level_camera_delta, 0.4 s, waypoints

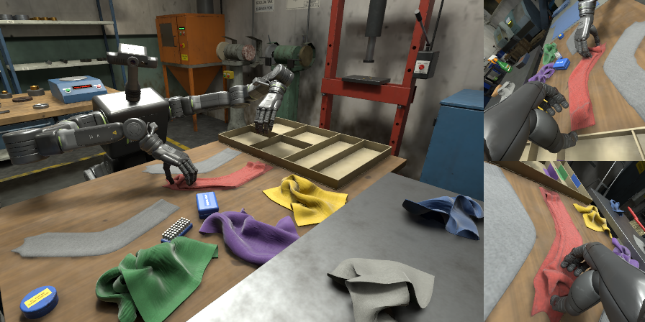R -210 454 840, 9 100 -1, 100 -9 -4, 52, tips 15 13 124, 21 79 126, 4 81 125, -12 78 121, -28 80 109. L 77 339 1023, -7 99 -12, 48 14 86, 44, tips 15 -17 125, 21 -76 125, 4 -77 125, -12 -77 122, -28 -79 109. Base. Camera 1272, -1 42 91, 100 2 0

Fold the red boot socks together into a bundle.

R506507500500500496484t500511501i500491500m500493500r500493500l500494500 L500500500500500500499t500500500i500500500m500500500r500500500l500500500 B500500500
